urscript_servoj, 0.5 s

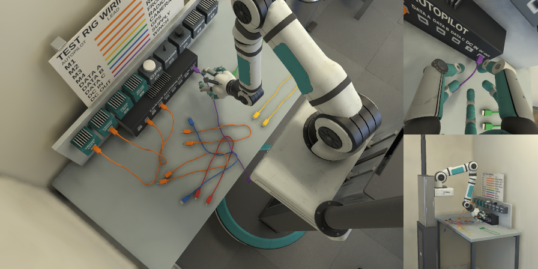R joints 11 65 130 -5 -63 106, 512 -71 929, 74 -7 -67, -29 -93 -23, 51, tips 0 -33 146, 32 -10 147, 20 27 146, -20 27 147, -32 -10 146. Torso joints 918. Base. Camera 192 420 2126, 16 -24 -96, -79 -61 2
servoj([0.1954, 1.1396, 2.2667, -0.0836, -1.1082, 1.8517])
rq_move(173)
set_thumb([0.000, -0.033, 0.146])
set_index([0.032, -0.010, 0.147])
set_middle([0.020, 0.027, 0.146])
set_ring([-0.020, 0.027, 0.147])
set_little([-0.032, -0.010, 0.146])
set_torso([0.918])
set_base([0.000, 0.000, 0.0000])

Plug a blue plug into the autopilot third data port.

servoj([-0.3174, 1.0260, 2.3206, 0.5263, -0.8557, 2.0329])
rq_move(172)
set_thumb([0.000, -0.034, 0.146])
set_little([-0.032, -0.011, 0.146])
set_base([0.000, 0.000, -0.0003])
